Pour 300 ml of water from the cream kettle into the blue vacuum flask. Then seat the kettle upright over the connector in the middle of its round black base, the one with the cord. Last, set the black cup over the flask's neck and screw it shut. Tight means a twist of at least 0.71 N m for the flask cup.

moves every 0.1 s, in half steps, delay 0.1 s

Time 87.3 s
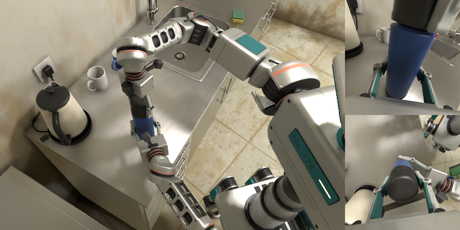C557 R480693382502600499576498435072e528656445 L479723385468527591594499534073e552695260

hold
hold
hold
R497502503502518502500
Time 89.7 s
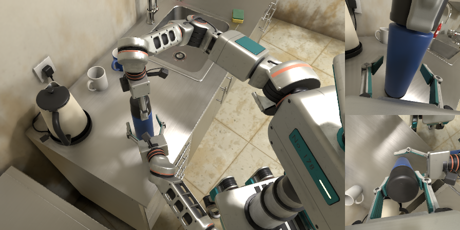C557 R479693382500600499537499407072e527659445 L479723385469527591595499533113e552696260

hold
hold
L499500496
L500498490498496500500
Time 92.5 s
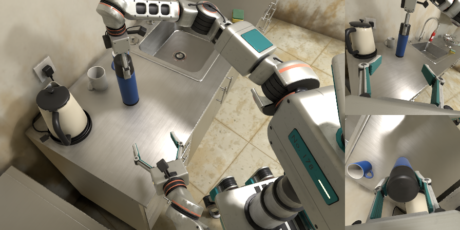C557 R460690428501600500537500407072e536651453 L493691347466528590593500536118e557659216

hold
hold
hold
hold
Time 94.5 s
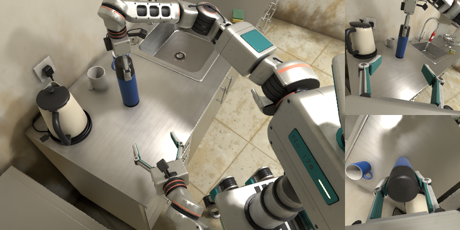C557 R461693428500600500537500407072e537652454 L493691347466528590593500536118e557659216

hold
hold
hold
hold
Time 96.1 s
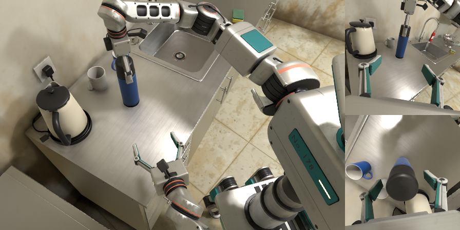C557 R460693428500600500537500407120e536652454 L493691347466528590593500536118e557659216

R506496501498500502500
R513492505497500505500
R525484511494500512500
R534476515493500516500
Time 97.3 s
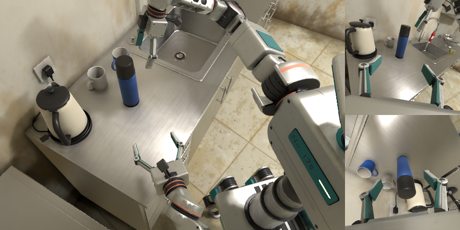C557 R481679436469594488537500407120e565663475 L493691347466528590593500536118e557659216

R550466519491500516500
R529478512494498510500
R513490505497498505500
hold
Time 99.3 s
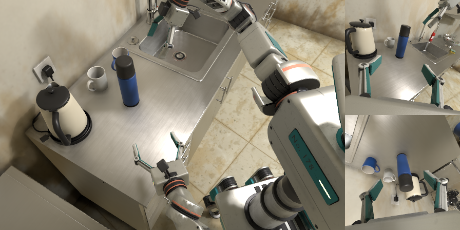C557 R492672440457589482538500407120e577669480 L493691347466528590593500536118e557659216

hold
hold
hold
hold
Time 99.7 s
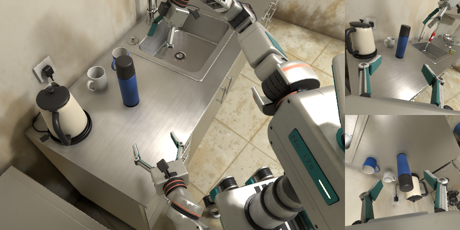C557 R492672440457588482538500407120e577669480 L493691347466528590593500536118e557659216

hold
hold
hold
hold
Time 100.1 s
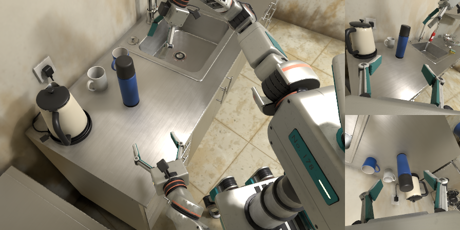C557 R492672440457588482538500407120e577669480 L493691347466528590593500536118e557659216

done
